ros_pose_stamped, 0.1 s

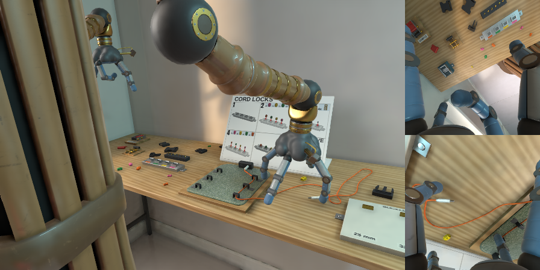R 428 -408 35, 4 11 -99, 39 91 11, 168, tips 0 -94 179, 146 0 158, 0 94 179, -146 0 158. L 578 341 344, 0 0 -100, 0 -100 0, 195, tips 0 110 179, 144 0 159, 0 -110 179, 26 0 114. Base. Camera -325 -431 419, 89 36 -27, 36 -93 -8
right_pose: {position: {x: 0.4280, y: -0.4082, z: 0.0350}, orientation: {x: 0.199, y: 0.978, z: 0.056, w: 0.010}}
right_gripper: {position: 0.1676}
right_thumb: {thumb_x: 0.0000, thumb_y: -0.0936, thumb_z: 0.1788}
right_index: {index_x: 0.1458, index_y: 0.0000, index_z: 0.1576}
right_middle: {middle_x: 0.0000, middle_y: 0.0936, middle_z: 0.1786}
right_ring: {ring_x: -0.1460, ring_y: 0.0004, ring_z: 0.1576}
left_pose: {position: {x: 0.5777, y: 0.3406, z: 0.3438}, orientation: {x: 1.000, y: 0.000, z: -0.001, w: 0.000}}
left_gripper: {position: 0.1954}
left_thumb: {thumb_x: 0.0000, thumb_y: 0.1100, thumb_z: 0.1788}
left_index: {index_x: 0.1444, index_y: 0.0000, index_z: 0.1591}
left_middle: {middle_x: 0.0000, middle_y: -0.1099, middle_z: 0.1788}
left_ring: {ring_x: 0.0260, ring_y: 0.0000, ring_z: 0.1139}
base: {forward: 0.0000, left: 0.0000, turn_left: 0.000}

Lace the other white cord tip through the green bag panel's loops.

right_pose: {position: {x: 0.4281, y: -0.4106, z: 0.0453}, orientation: {x: 0.208, y: 0.977, z: 0.050, w: 0.010}}
right_gripper: {position: 0.1497}
right_thumb: {thumb_x: 0.0000, thumb_y: -0.0866, thumb_z: 0.1788}
right_index: {index_x: 0.1457, index_y: 0.0000, index_z: 0.1577}
right_middle: {middle_x: 0.0000, middle_y: 0.0806, middle_z: 0.1786}
right_ring: {ring_x: -0.1460, ring_y: 0.0004, ring_z: 0.1577}
left_pose: {position: {x: 0.5776, y: 0.3406, z: 0.3439}, orientation: {x: 1.000, y: 0.000, z: -0.001, w: 0.001}}
left_thumb: {thumb_x: 0.0000, thumb_y: 0.1098, thumb_z: 0.1788}
left_index: {index_x: 0.1464, index_y: 0.0000, index_z: 0.1576}
left_ring: {ring_x: 0.0261, ring_y: 0.0000, ring_z: 0.1136}
base: {forward: 0.0000, left: 0.0001, turn_left: 0.000}
